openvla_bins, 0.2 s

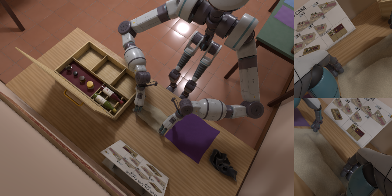R -54 57 1453, -8 40 91, -25 88 -41, 47, tips 21 25 153, 30 92 155, 6 92 155. L 140 210 1405, -9 41 91, 66 -66 37, 93, tips 21 -1 153, 30 -115 155, 6 -115 154. Base. Camera 2197, 8 -40 -91

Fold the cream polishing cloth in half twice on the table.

128 129 130 127 128 128 102 128 128 128 128 128 128 128 128 128 128 128 128 128 128 128 224 128 129 128 128 127 128 128 128 128 128 128 128
